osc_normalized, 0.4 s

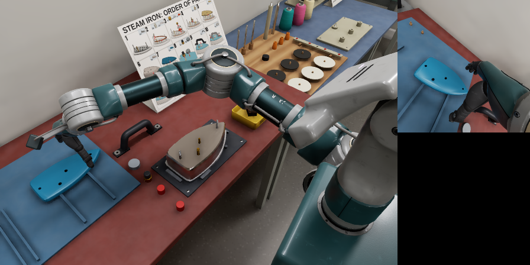R 660 70 106, -1 0 -100, 99 -14 -1, 96, tips 15 -20 118, 21 113 120, 4 114 121, -12 114 117, -28 112 97. Base. Camera 113 308 707, 38 -57 -72, -83 -56 0

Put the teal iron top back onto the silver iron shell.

[0.202, 0.218, -0.276, -0.007, -0.005, 0.001, -1.00, 0.000, 0.000, 0.000, 0.000, 0.000, 0.000, 0.000, 0.000, 0.000, 0.000, 0.000, 0.000, 0.000, 0.000, 0.000, 0.000, 0.000, 0.000]
